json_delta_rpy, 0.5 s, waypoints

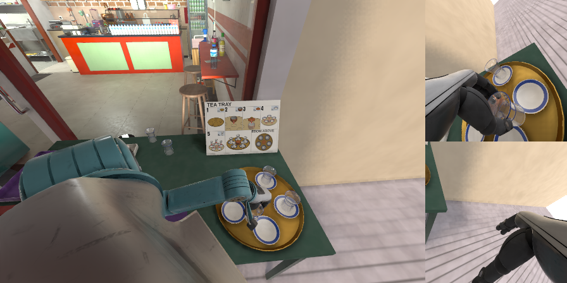R 383 -277 211, 0 0 -100, 100 0 0, 96, tips 15 -12 123, 21 106 124, 4 106 125. L 360 172 122, -4 1 -100, -98 17 4, 44, tips 15 -13 124, 21 -73 125, 4 -72 125. Base. Head 52 42. Camera 85 66 673, 46 59 -67, 79 -62 0

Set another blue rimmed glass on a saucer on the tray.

{"right": {"position": {"x": 0.0, "y": -0.1, "z": 0.0}, "rotation": {"roll": 0.1, "pitch": 0.0, "yaw": 0.0}}, "left": {"position": {"x": 23.6, "y": -54.2, "z": -5.4}, "rotation": {"roll": -0.1, "pitch": -0.4, "yaw": -1.7}, "grip": 0.31, "thumb": {"thumb_x": -0.1, "thumb_y": -9.2, "thumb_z": -0.8}, "index": {"index_x": 0.3, "index_y": 6.4, "index_z": -1.1}, "middle": {"middle_x": 0.2, "middle_y": 3.8, "middle_z": -1.0}}, "base": {"forward": 0.0, "left": -0.1, "turn_left": 0.0}}
